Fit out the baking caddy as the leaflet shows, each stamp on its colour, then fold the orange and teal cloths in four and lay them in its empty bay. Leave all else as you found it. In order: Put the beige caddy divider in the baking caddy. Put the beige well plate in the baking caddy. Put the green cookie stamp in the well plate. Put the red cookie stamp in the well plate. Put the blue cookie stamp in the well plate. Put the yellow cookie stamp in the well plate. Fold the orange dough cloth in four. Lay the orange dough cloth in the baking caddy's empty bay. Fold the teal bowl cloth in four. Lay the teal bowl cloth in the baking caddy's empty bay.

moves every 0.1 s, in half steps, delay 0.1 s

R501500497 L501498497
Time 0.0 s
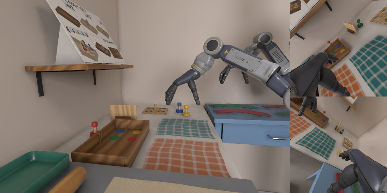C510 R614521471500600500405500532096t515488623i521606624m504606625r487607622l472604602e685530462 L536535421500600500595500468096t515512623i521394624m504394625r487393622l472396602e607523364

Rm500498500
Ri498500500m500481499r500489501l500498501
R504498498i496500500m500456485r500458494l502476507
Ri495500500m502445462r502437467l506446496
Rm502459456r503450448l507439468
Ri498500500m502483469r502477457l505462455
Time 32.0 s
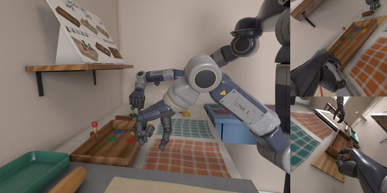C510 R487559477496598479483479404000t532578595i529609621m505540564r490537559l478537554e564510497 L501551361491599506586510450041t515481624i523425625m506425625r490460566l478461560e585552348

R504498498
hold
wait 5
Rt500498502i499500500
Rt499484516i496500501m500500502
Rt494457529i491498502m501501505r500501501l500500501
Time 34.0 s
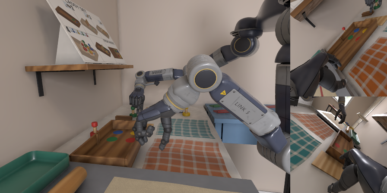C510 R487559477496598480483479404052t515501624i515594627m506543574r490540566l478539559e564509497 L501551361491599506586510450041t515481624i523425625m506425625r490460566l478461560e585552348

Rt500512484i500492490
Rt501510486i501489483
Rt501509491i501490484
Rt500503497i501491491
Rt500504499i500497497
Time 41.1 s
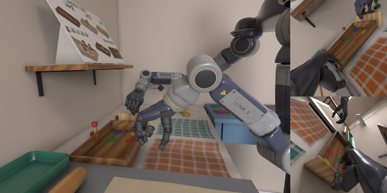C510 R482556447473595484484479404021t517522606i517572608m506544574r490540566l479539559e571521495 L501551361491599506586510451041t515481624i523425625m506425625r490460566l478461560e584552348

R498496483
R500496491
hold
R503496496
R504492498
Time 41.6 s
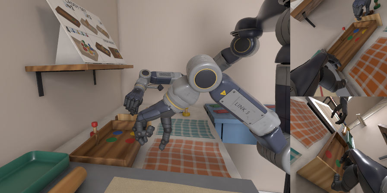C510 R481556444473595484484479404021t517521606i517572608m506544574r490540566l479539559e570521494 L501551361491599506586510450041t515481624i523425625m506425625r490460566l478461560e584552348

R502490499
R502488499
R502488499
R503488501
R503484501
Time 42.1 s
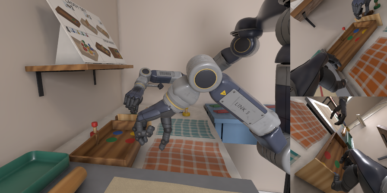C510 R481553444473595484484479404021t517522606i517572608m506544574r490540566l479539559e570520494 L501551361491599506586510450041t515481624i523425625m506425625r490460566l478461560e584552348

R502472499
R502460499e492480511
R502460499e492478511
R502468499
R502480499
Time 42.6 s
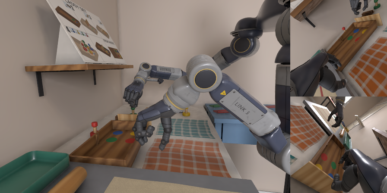C510 R481545444473595484484479404021t517522606i517572608m506544574r490540566l479539559e569516496 L501551361491599506586510451041t515481624i523425625m506425625r490460566l478461560e585552348

hold
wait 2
Rt500500501i500501502
Rt500495508i498508510
Rt501484516i498520516
Rt501473515i499526513
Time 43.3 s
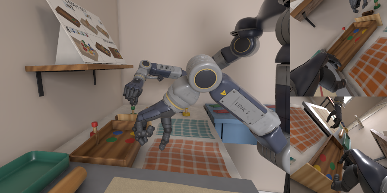C510 R481543444473595484484479404027t517519612i515578615m506544574r490540566l479539559e568516497 L501551361491599506586510450041t515481624i523425625m506425625r490460566l478461560e585552348

Rt498472508i500520506
Rt499483502
Rt498494500i500506499
Rt499498499
hold
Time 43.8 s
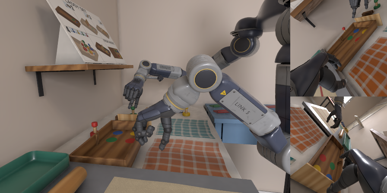C510 R481543444473595484484479404069t516489624i515604624m506544574r490540566l479539559e568516497 L501551361491599506586510450041t515481624i523425625m506425625r490460566l478461560e585552348

hold
hold
hold
hold
R502500499503500501500t500502501i501499500
R503502501508500503500t500515502i500491501
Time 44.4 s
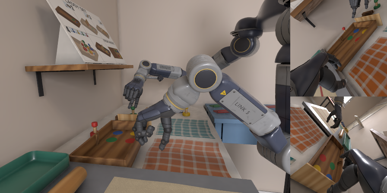C510 R481543444473595484484479403070t515488623i515603624m506544574r490540566l479539559e568516497 L501551361491599506586510450041t515481624i523425625m506425625r490460566l478461560e585552348

R504504503514500502500t500518502i500488501
R504508505524502504500i500490500
R506514504532502507500t500510500i500490500
R506516504535502508500t500511500i500489500
R504514505534500506500t500512500i500489500
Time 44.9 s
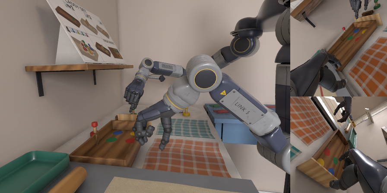C510 R482547446468595508483502401039t515510625i515585626m506544574r490540566l479539559e568513498 L501551361491599506586510450041t515481624i523425625m506425625r490460566l478461560e585552348

R504510503527500505500t500510500i500490500
R504506503518500505500t500508500i500488500e493484503
R503504501510500502500t500509500i500489500
R503500501t500503499i500494499
Rt501517496i502483496m500500498r500500498l500500498
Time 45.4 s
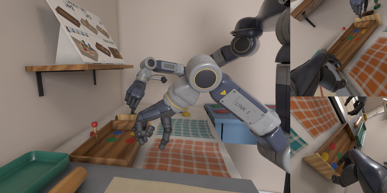C510 R482549448466591522483517403017t515524625i515569626m506543574r490540566l479539559e566510499 L501551361491599506586510450041t515481624i523425625m506425625r490460566l478461560e585552348

Rt500503499i500495499m499500500r499500500l501500500
Rt501514496i502486496m500500498r500500499l500500499
Rt499494502i498507502m500500501r500500501l500500501
Rl500500501
Rm500500502
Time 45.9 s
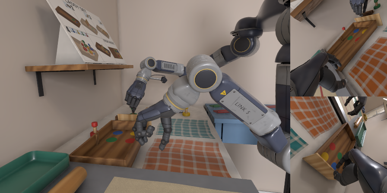C510 R482549448466591522483517403009t515529624i515564625m506543573r490540565l479539559e566510499 L501551361491599506586510450041t515481624i523425625m506425625r490460566l478461560e585552348

hold
Ri500501500
Ri500501500
hold
R502500499
R503504501
R503510501
R504518503
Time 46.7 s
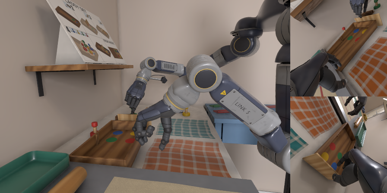C510 R482549448466591522483517403014t515526625i515567625m506543575r490540566l479539559e567510499 L501551361491599506586510450041t515481624i523425625m506425625r490460566l478461560e585552348

R504524503
R503526505
R503524505
R502520504
R503512501
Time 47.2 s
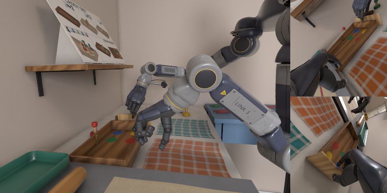C510 R482556449466592522483517403014t515526625i515567625m506543575r490540566l479539559e569514498 L501551361491599506586510450041t515481624i523425625m506425625r490460566l478461560e585552348

R502504499
R502500499
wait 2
Rt500507500i500495500
hold
Rt500506500i500495500
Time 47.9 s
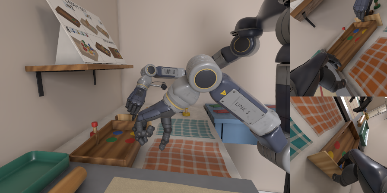C510 R482557449466591522483517403010t515529625i515565626m506543574r490540566l479539559e569514498 L501551361491599506586510450041t515481624i523425625m506425625r490460566l478461560e585552348

Rt500506500i501494500
Rt500505500i501495500
Rt500506500i501494500
Rt500506500i500494500
Rt500506500i500494500
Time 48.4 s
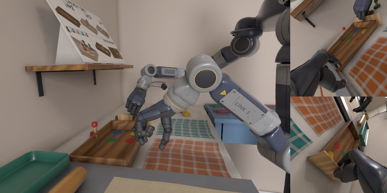C510 R482557449466591522483517403000t515537625i516557626m506543574r490540566l479539559e569514498 L501551361491599506586510450041t515481624i523425625m506425625r490460566l478461560e585552348

R502496499t500503499i500496499
R501490497t501507497i502492497m500500498r500500498l500500499
R501482497t501509496i502490496m500500497r500500497l501500497
R502472495t501512496i501494497m500500497
R502462495496502502500t501512496i501496497m500500497r500500497l501501497
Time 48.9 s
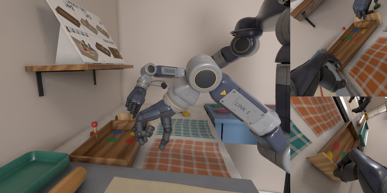C510 R482555449466592522483517403000t515536625i517552626m506543572r490540564l479539558e568513498 L501551361491599506586510450041t515481624i523425625m506425625r490460566l478461560e585552348

R503454496490502503500m500500497r500500497
R503448501481504502500t501512496m500500497l500500498e508494512
R501442502471506505500t501509497i501492497m500500497r500500497l500500498e516502515
R502448504472506507500
R504462503480504505500t501507498m500500497r500501497l500501498
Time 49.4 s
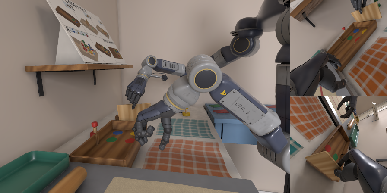C510 R482543448464593510479502402000t515540624i517556626m506544568r490540560l479540554e570512501 L501551361491599506586510450041t515481624i523425625m506425625r490460566l478461560e585552348

R503476501488502503500
Rm500500497l500501498
Rr500501499
hold
Rt501508497m500501499r499501499l500501499
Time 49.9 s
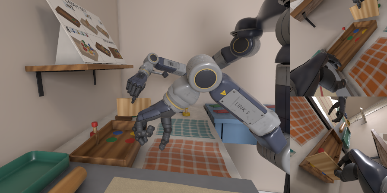C510 R482537448462592501478492403000t515539624i517556626m506544564r490541557l478541552e572514501 L501551361491599506586510451041t515481624i523425625m506425625r490460566l478461560e584552348

R502494499
R502486499
R500480496m500501499r500502499
R498474486
R492480469
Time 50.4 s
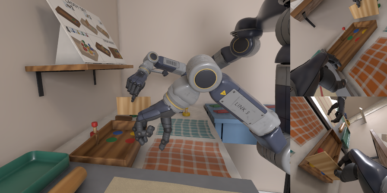C510 R482534447462592501478492403000t515539624i517556626m506545563r490543556l478542551e570512501 L501551361491599506586510450041t515481624i523425625m506425625r490460566l478461560e584552348

R483498446498500501500
R476512427e465494468
R473514415e458490463
R471510412501500502500e454490455
R471506412e456490450
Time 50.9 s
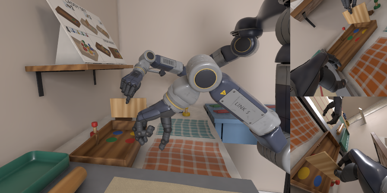C510 R476535432462592501478491403000t515539624i517556626m506546562r490543555l478542551e562510495 L501551361491599506586510451041t515481624i523425625m506425625r490460566l478461560e585552348

R474510415499500503500e460492448
R477522420e466498448
R480526436499500503500
R485520456
R493512477
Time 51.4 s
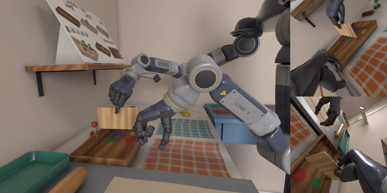C510 R468541409461592501478491403000t515539624i517556626m506546562r490543555l478542551e551509479 L501551361491599506586510451041t515481624i523425625m506425625r490460566l478461560e584552348

R501504493
hold
R503498501
hold
R503498501500500504500
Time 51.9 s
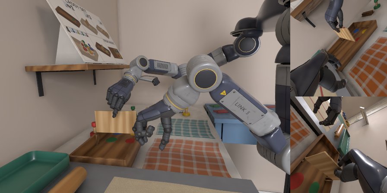C510 R467542407460592500478491403000t515539624i517556626m506546562r490543555l478542551e551509479 L501551361491599506586510450041t515481624i523425625m506425625r490460566l478461560e584552348

R505498502500500509500
R507500501500498509500
R504504500
R501506502t502508498i501491497
R503506501
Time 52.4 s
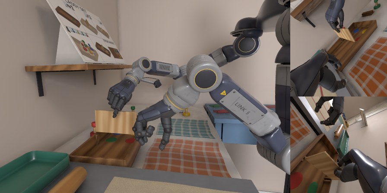C510 R468543407455590500479490403000t515539624i517556626m506546562r490543555l478542551e553511480 L501551361491599506586510451041t515481624i523425625m506425625r490460566l478461560e584552348

R504506500
R507504501
R509502500
R506506499
R504510498
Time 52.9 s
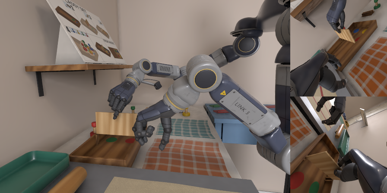C510 R468544407455589500479489403000t515539624i516555626m506545562r490543555l478542551e554512480 L501551361491599506586510450041t515481624i523425625m506425625r490460566l478461560e584552348

R501510497498500496500
R500508500
R500506500501500497500
hold
hold
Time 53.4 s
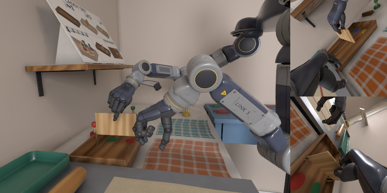C510 R468545407457590500479489403000t515539624i516555626m506545562r490543555l478542551e553512479 L501551361491599506586510451041t515481624i523425625m506425625r490460566l478461560e584552348

hold
R501498502
R501492502
R503482501
R503474501
R503476501
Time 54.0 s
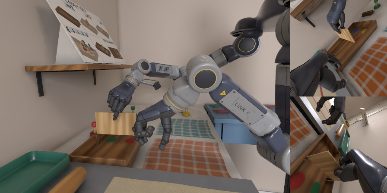C510 R468543407457590500479490403000t515539625i516555626m506545562r490543555l478542551e553511480 L501551361491599506586510450041t515481624i523425625m506425625r490460566l478461560e584552348

R502484499
R502492499
hold
R503498501
hold
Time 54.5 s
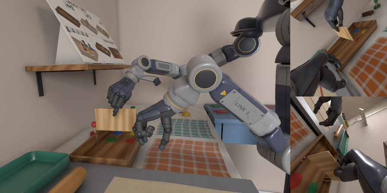C510 R468541407457590500479490403000t515539625i516555626m506545562r490543555l478542551e552510480 L501551361491599506586510451041t515481624i523425625m506425625r490460566l478461560e584552348

hold
hold
R503498501
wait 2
R504508500503496507500e502500504
R506516499508494512500
R504512500
